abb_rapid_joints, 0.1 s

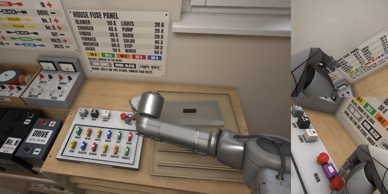R joints 53 42 -77 93 34 -46 53, 694 -123 59, -1 0 -100, 90 43 -1, 18, tips 15 27 134, 17 75 135, 7 48 79, -11 43 71. L joints 98 41 -49 94 69 -105 66, 689 69 619, 0 0 -100, -100 0 0, 104, tips 9 10 133, 25 -112 135, 7 -113 135, -11 -113 131. Torso joints 835. Base. Camera 257 -187 711, 65 4 -76, 2 -100 -3
T_ROB_R: MoveAbsJ [52.7,42.4,-76.6,92.6,33.9,-45.6,53.5], vmax, fine, tool0;
T_ROB_R: g_MoveTo 17.9;
T_ROB_R: Set_thumb [14.7,27.1,134.2];
T_ROB_R: Set_index [16.5,74.7,135.1];
T_ROB_R: Set_middle [6.7,47.6,79.3];
T_ROB_R: Set_ring [-11.0,43.2,71.0];
T_ROB_L: MoveAbsJ [97.9,41.4,-48.7,93.5,69.5,-105.1,65.7], vmax, fine, tool0;
T_ROB_L: g_MoveTo 103.7;
T_ROB_L: Set_thumb [8.8,9.9,133.1];
T_ROB_L: Set_index [24.9,-112.5,134.8];
T_ROB_L: Set_middle [6.5,-112.6,135.3];
T_ROB_L: Set_ring [-11.3,-113.2,131.3];
Set_torso [835.4];
Set_base [0.0,0.0,0.0];

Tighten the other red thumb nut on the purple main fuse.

T_ROB_R: MoveAbsJ [52.8,42.5,-76.6,92.4,34.8,-44.9,53.0], vmax, fine, tool0;
T_ROB_R: g_MoveTo 16.2;
T_ROB_R: Set_thumb [14.7,29.1,134.2];
T_ROB_R: Set_index [16.3,74.4,135.0];
T_ROB_R: Set_middle [6.8,46.6,79.8];
T_ROB_R: Set_ring [-11.0,43.5,70.5];
